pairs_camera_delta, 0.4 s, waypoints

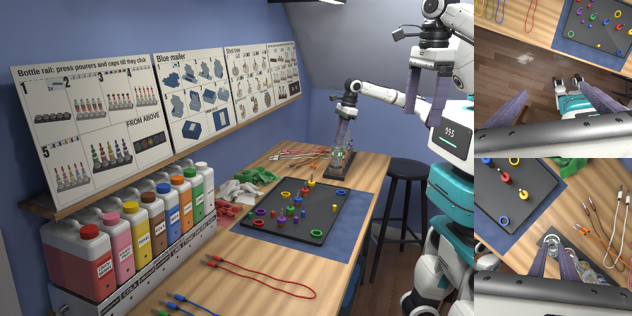R 465 -77 1659, -17 93 32, -13 -34 93, 25. L 470 -109 920, 0 94 34, 2 -34 94, 128. Base. Camera 1548, 0 -94 -34

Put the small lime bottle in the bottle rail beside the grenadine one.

R: position x=+1 y=+30 z=+11 grip=-12 | L: position x=+0 y=+0 z=+0 | base forward=+0 left=+0 turn_left=+0.0
